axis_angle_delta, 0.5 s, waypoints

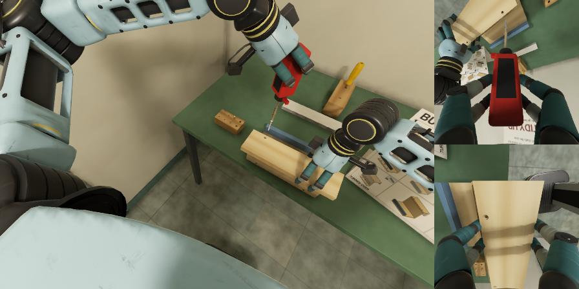R 444 -97 185, -1 8 -100, -99 13 2, 72, tips 19 -42 130, 19 47 131, -19 46 131, -19 -42 131. L 509 55 422, 49 -44 -75, 68 74 1, 34, tips 19 24 130, 19 -27 131, -19 -27 130, -19 24 131. Base. Head 27 56. Camera 118 32 673, 49 25 -83, 45 -89 0

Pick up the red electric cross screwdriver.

right position: 1.3 -0.2 -0.7; rotation: 0.51 -0.83 -0.25 0.4; gripper: 5.7; thumb: 0.0 4.1 -1.2; index: 0.0 -6.3 -2.5; middle: 0.0 -6.3 -2.5; ring: 0.0 5.8 -2.7
left position: 0.2 0.2 -1.5; rotation: -0.48 0.88 -0.05 0.6; gripper: 2.0; thumb: 0.0 -3.5 -1.6; index: 0.0 5.2 -3.9; middle: 0.0 5.2 -4.0; ring: 0.0 -5.0 -3.7
base: 0.0 0.0 0.0
